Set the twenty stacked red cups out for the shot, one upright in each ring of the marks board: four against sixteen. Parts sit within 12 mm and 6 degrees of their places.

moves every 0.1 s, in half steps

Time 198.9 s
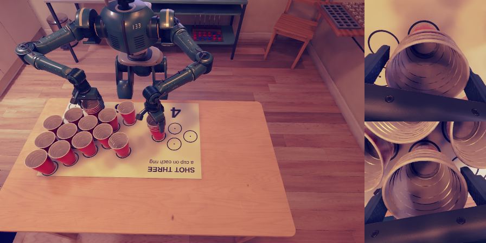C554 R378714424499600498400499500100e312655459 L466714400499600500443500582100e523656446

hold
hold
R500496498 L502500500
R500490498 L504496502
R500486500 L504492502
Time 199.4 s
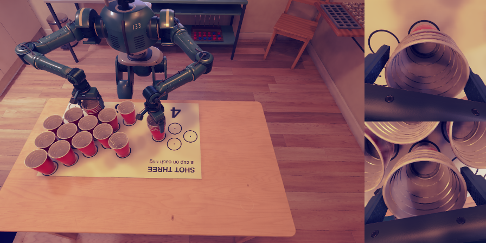C554 R378713423499600498400499500100e312654459 L466714400500600500443500582100e523656447

R500488500 L500488500500500500500
R500492500
hold
hold
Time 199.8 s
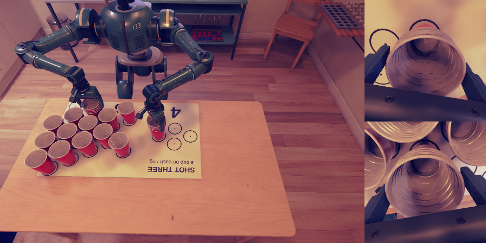C554 R378711423499600498400499500100e312654459 L466713400500600500443500582100e523655447

hold
hold
hold
R500500500500500500497 L500498500500500500497
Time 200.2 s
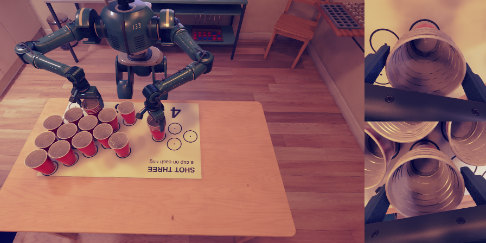C554 R378711423499600498400499500100e312654459 L466713400500600500443500582099e523655447

R500500500500500500509 L500496500500500500496
R500500500500500500497
L500498500500500500497
R500500500500500500497
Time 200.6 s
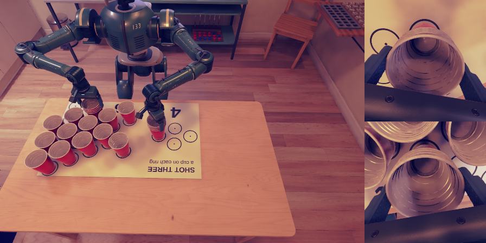C554 R378711423499600498400499500094e312654459 L466712400500600500443500582094e523655447

L500500500500500500497
hold
hold
L500500500500500500496
L500500500500500500509
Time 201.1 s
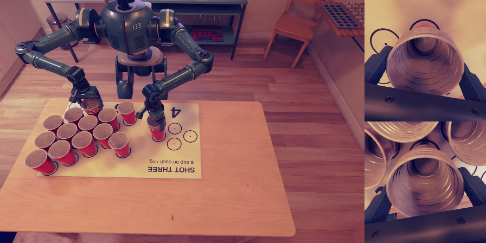C554 R378711423499600498400499500093e312654459 L466712400500600500443500582092e523655447

L500500500500500500509
L500500500500500500509
hold
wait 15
R500496500 L500496500
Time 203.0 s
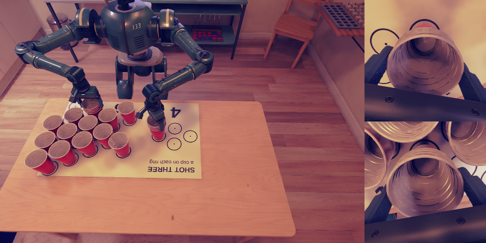C554 R378711423499600498400499500093e312654459 L466712400500600500443500582092e523655447

R502492498 L500492500
R502488498 L500488500
R500488500 L500488502
R500488502 L500488502
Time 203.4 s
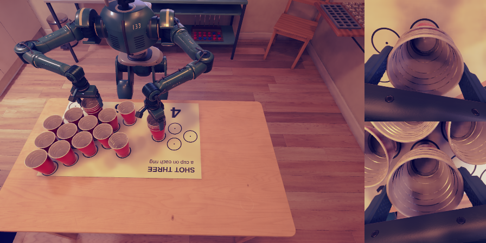C554 R378709423499600498400499500093e312653459 L466710400500600500443500582092e523654447

R502490502 L500490500
L500494500
R500498500
hold
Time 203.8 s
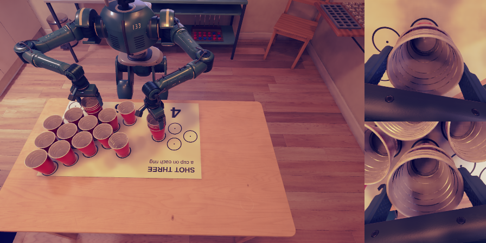C554 R379708423499600498400499500093e313652459 L466709400500600500443500582092e523654447

hold
R500492500 L500492500
R498482500 L500484498
R500468500 L500470500
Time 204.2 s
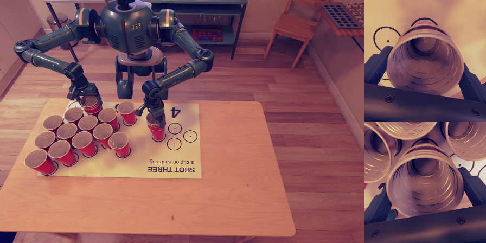C554 R378705423499600498400499500093e312652459 L466706400500600500443500582092e523653447

R502456500e504476498 L500462500e502478500
R504448500e504472498 L500452498e500472500
R502446500e504474498 L500446498
R500444500e504476498 L500442498
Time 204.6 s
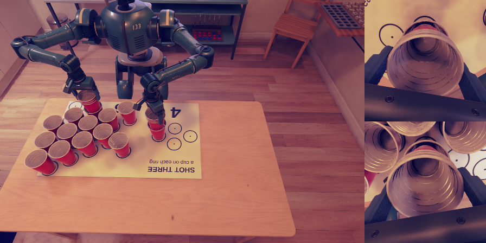C554 R379694423499600498400499500092e313647459 L466696400500600500443500582092e523648447

R500440500 L500440498
R496440502 L500442498
R492442502 L500446498
R476450500500498500500 L506450496500504500500
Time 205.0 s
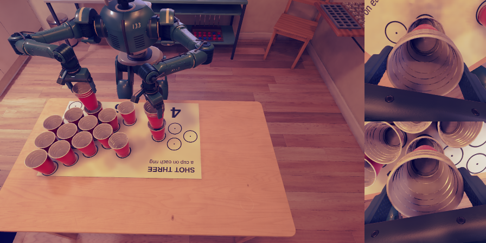C554 R377682424499600498400499500092e313642459 L466684400500600500443500582092e522642446

R462464498500494500500 L514458492500510500500
R452480498500492500500 L522472488500512500500
R448488498500492500500 L526486484500514500500
R440494500500490502500 L534496482500516500500
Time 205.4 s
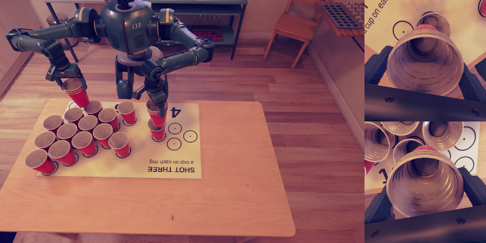C554 R367677423500600498400499494093e308641465 L471679397499600500451499587092e522640447

R434496500500488502500 L538500480500518500500
R430498500500488500500 L540500478500518500500
R428500500500490500500 L540500476498520500500
R428500500500488500500 L538500478498520500500
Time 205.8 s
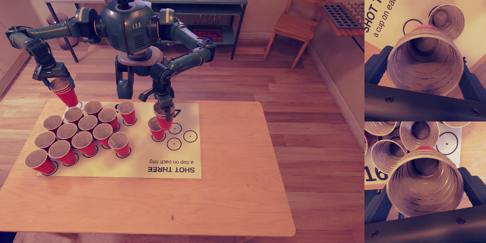C554 R352677423500600498401499485093e302643474 L480679392499600500464500593092e524640448

R432500500500488500500 L536500480500518498500
R436502500500490502500 L534504482500518498500
R440508500500490502500 L532512482500516500500
R448522500500492500500 L528528486500512500500
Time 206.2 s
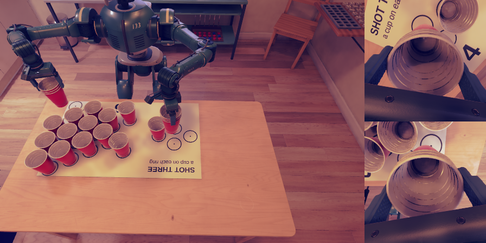C554 R339678424500600498403499477093e297645482 L487681388499600500476500597092e525641448

R460536500500494500500 L520544488500510500500
R476554502500496502500 L508556492
R492564502 L502560496
R500568500 L500562500e508522506
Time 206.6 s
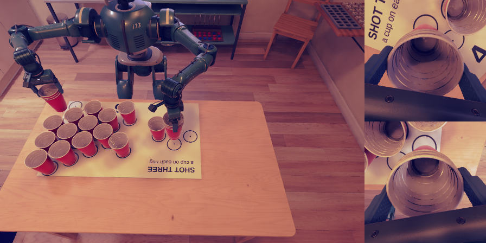C554 R335690424499600498403499475093e295648487 L489692387500600500479500598092e526646448

R502566498e498510508 L500564502
R500564498e498504506 L500562502
R498560498 L500560502
R500560500 L500556502
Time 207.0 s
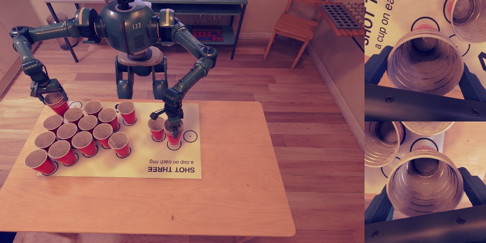C554 R335704423499600498403498475093e295651488 L489706387500600500479500598092e527651449

R500552500 L500546500
R502540500 L500536500
R502528500 L500528498
R502522500 L502522500
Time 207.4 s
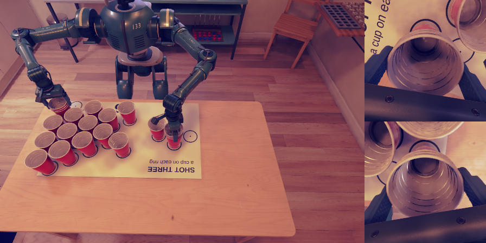C554 R335712423499600498403498475093e295653488 L489713387500600500479500598092e527655449

R500516498 L500516500
R500510500 L500508500
hold
hold
hold
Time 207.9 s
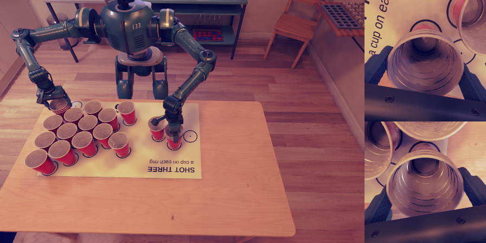C554 R335714423499600498403498475093e295653488 L489715387500600500479500598092e527656449

R500498500500500498508 L500500500500500500514
L500500500500500500508
R500500498500500500500
hold
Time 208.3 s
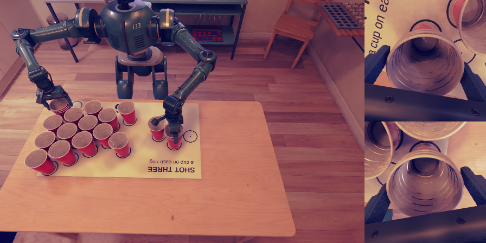C554 R335713423500600498403499475101e295653488 L489715387500600500479500598100e527656449

hold
hold
R500496502 L500494500
R498490502 L500490500
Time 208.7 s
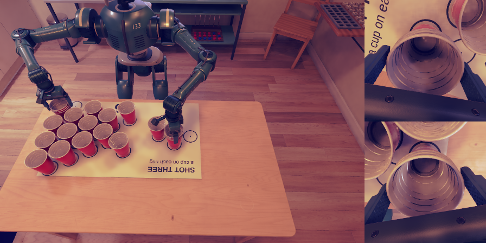C554 R335713423499600498403499475101e295653488 L489714387500600500479500598100e527656449

R498488502 L500486498
R498490502 L500488498
R500494500
L500498500
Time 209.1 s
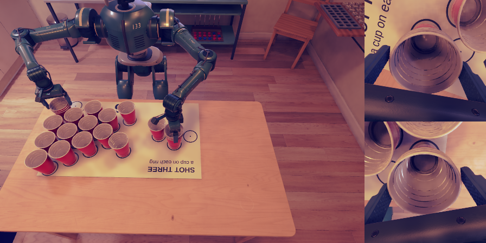C554 R335711424499600498403499475101e295653488 L489712387500600500479500598100e527655449

hold
hold
R500500500500500500497 L500500500500500500497
R500500500500500500496 L500500500500500500509
R500500500500500500509 L500500500500500500497
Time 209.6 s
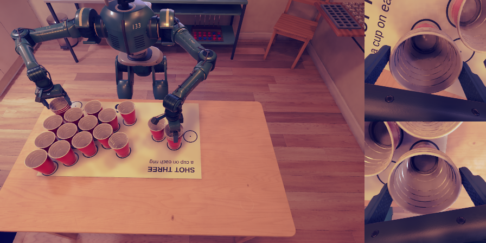C554 R335711424499600498403499475097e295653488 L489712387500600500479500598099e527655449

R500500500500500500497
R500500500500500500497
R500500500500500500497 L500500500500500500497
hold
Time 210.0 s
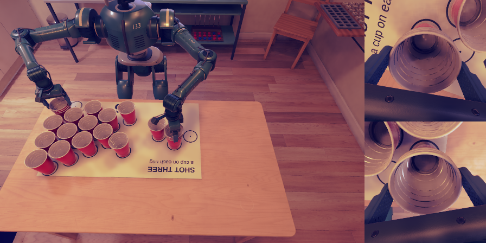C554 R335711424499600498403499475095e295653488 L489712387500600500479500598093e527655449

hold
L500500500500500500496
L500500500500500500509
L500500500500500500497
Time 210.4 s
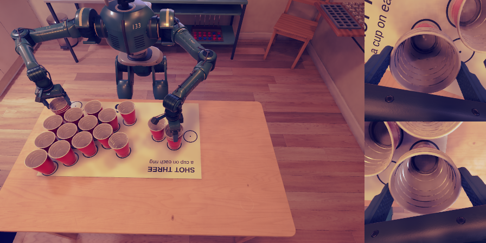C554 R335711424499600498403499475093e295653488 L489712387500600500479500598092e527655449

L500500500500500500496
L500500500500500500509
L500500500500500500497
hold
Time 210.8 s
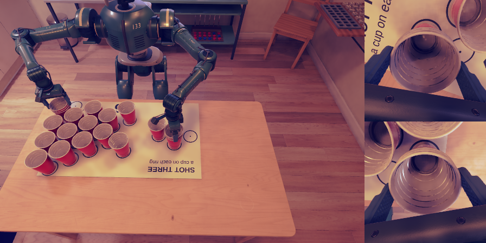C554 R335711424499600498403499475093e295653488 L489712387500600500479500598091e527655449

L500500500500500500509
hold
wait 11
R500496500 L502496500
R498494500 L502492500
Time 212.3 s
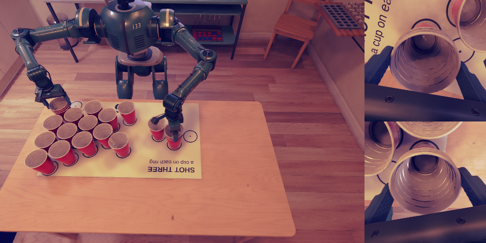C554 R335711424499600498403499475093e295653488 L489712387500600500479500598091e527655449

R498490500 L500488500
R498488502 L500488502
R500488502 L500490502
R502490500 L500490500
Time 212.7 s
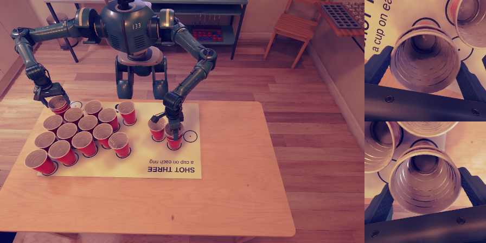C554 R335709424499600498403499475093e295652488 L489710387500600500479500598091e527654449

R502494500
hold
hold
R500494500 L500494500
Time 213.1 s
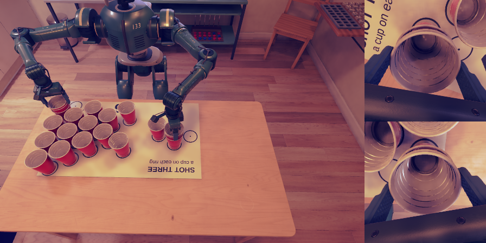C554 R335708424499600498403499475093e295652488 L489709387500600500479500598091e527653449

R498486500 L498484500
R498478502 L498468498
R498472502 L500456498
R500462500 L502448500
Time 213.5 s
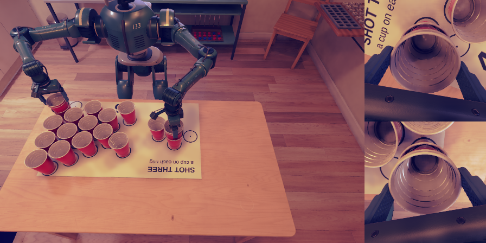C554 R335704424499600498403499475093e294652489 L489703386499600500479500598091e527651449

R500454500 L502442502
R500452500 L500440500
R500454502 L498442498
R500454502 L498444500e494468500
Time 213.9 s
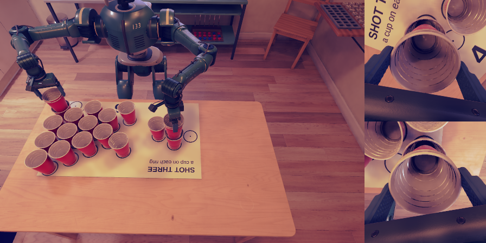C554 R335693424499600498403499475093e295650488 L489689387499600500479500598091e526646448

R502456500e502484496 L498444504
R502456500 L500452510500494500500
R504456502 L498462514500488500500
R512462506500502500500 L500478518500486500500
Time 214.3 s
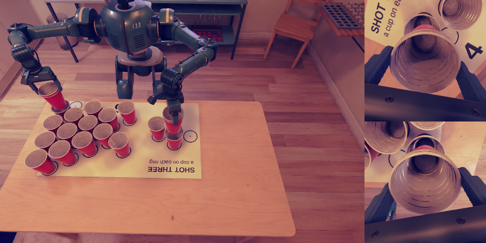C554 R335684425500600498403499475093e295647487 L489680389500600500474500596091e526641449

R518464510500506500500 L500488522500484500500
R524474514500508500500 L502496528500480500500
R528482518500510500500 L500500528502480500500
R530492518500512500500 L498502528502478500500
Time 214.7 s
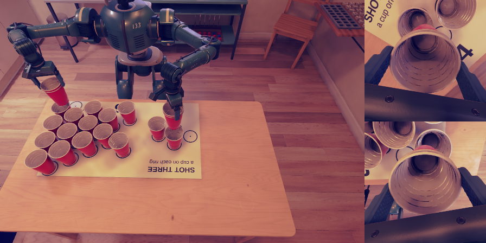C554 R341678428499600497402499482093e296645486 L489679394500600500460500592091e530640452

R532496518500512500500 L498502528500476500500
R538498520502512500500 L500500530500476500500
R540498522502512500500 L500500532500476500500
R540500522500512500500 L500500534500476500500
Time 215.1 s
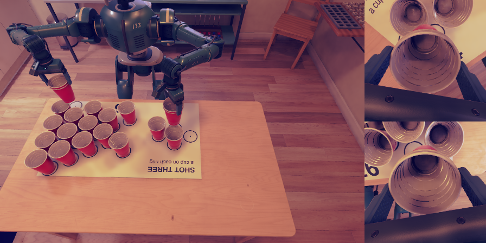C554 R348678432499600498400499491093e297645483 L488679401500600500444500583091e534641455

R538502520500512500500 L500500534500476500500
R536510518500512498500 L500500532502478500500
R532518516500510498500 L500502530502478500500
R524532510500508500500 L500504528500478500500
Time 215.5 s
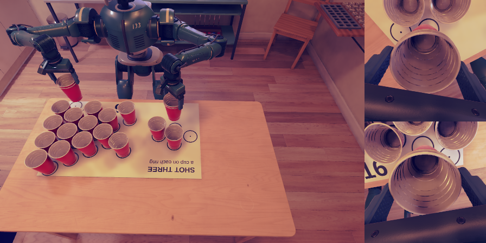C554 R355681436499600498400499499093e298645481 L488679408500600500431500573091e537642458

R516542506500506500500e502504498 L502508526500480500500
R506550502 L500526520500484500500
R500552500 L498542514500488500500
R500554500 L498554510e510514510
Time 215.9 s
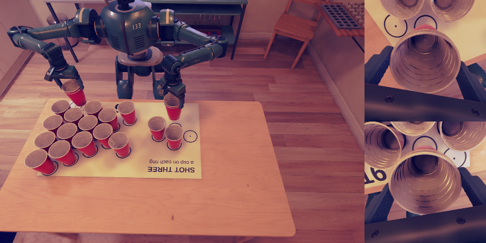C554 R357692436499600498400499501093e298647481 L488686412500600500424500565091e540644461

R502554500 L500562508502498500500
R500552500 L502562506
R498550500 L504562504
R498550500 L504564502
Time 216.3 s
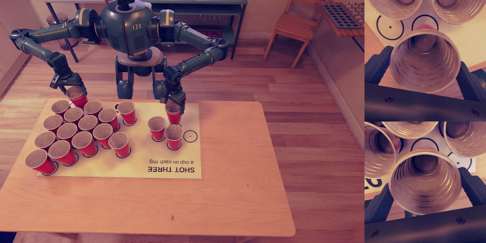C554 R357703436499600498400499501093e297651482 L488699413500600501424500564091e542649462

R500548500 L500564502
R500540500 L498558502
R498532500 L498550502
R498524500e498500502 L500538500
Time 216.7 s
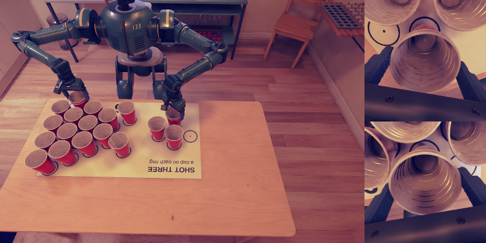C554 R357711436499600498400499501093e297653482 L488711413500600501424500564091e542654463

R498520502 L500528498
R500514500 L500518498
R500510502 L500514500
R500504500 L500508500
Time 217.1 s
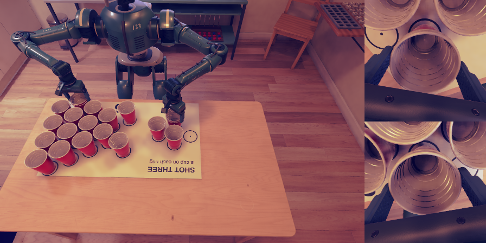C554 R356714436499600498400499501093e297654482 L488715413500600500424500565091e542655463

hold
hold
R500502500500500500507 L500502500500500500514
L500502500500500500509
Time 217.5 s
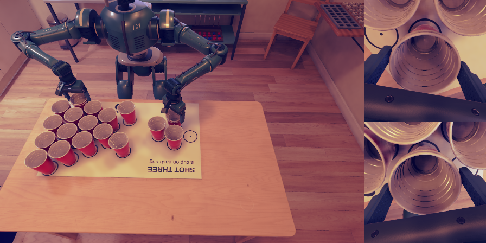C554 R356714436499600498400499501097e297654482 L488715413500600500424500565095e542656463

R500500500
hold
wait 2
R500496500 L500494498
R500490500 L500488498
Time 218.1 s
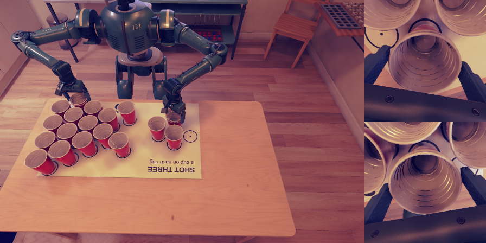C554 R356713436499600498400499501100e297654482 L488714413500600500424500565100e542656463

R500486500 L500486498
R500488502 L502488500
L502492500
R500498500
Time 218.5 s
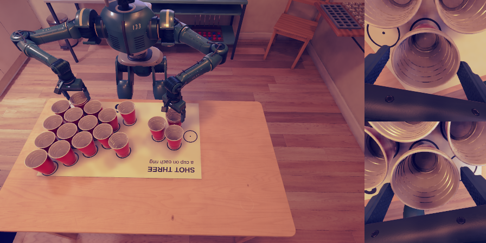C554 R356711437499600498400499501100e297653482 L488712413500600500424500565100e542655463

hold
hold
R502500500500500500497 L500500500500500500497
R502500500500500500496 L500500500500500500496
R500500500
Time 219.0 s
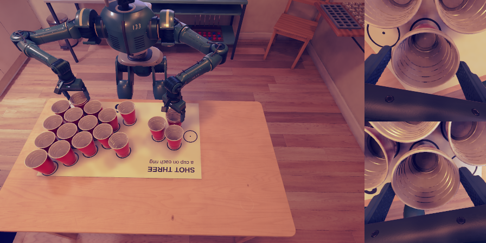C554 R357711436499600498400499501096e297653482 L488712413500600500424500565096e542655463

R500500500500500500497 L500500500500500500497
hold
R500500500
hold
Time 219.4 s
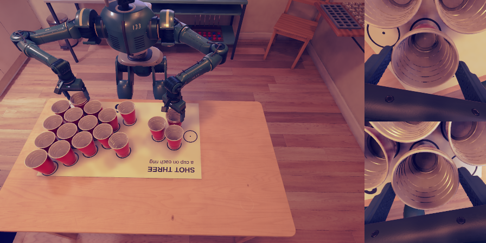C554 R357711436499600498400499501093e297653482 L488712413500600500424500565093e542655463

L500500500500500500497
R500500500500500500497 L500500500500500500496
R500500500500500500496
hold
